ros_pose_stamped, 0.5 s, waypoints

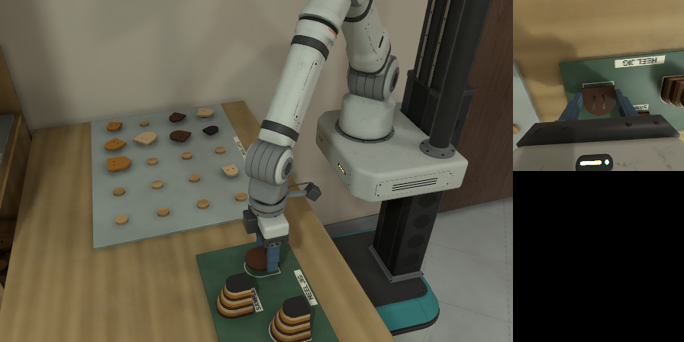R 450 380 42, 0 0 -100, -5 100 0, 60. Base. Camera 630 1005 709, -20 -79 -58, -97 25 0
pose: {position: {x: 0.4501, y: 0.3803, z: 0.0419}, orientation: {x: -0.024, y: 1.000, z: 0.000, w: 0.001}}
gripper: {position: 0.0597}
base: {forward: 0.0000, left: 0.0000, turn_left: 0.000}

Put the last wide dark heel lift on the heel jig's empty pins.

pose: {position: {x: 0.4497, y: 0.3795, z: 0.0253}, orientation: {x: -0.024, y: 1.000, z: 0.001, w: 0.002}}
gripper: {position: 0.0490}
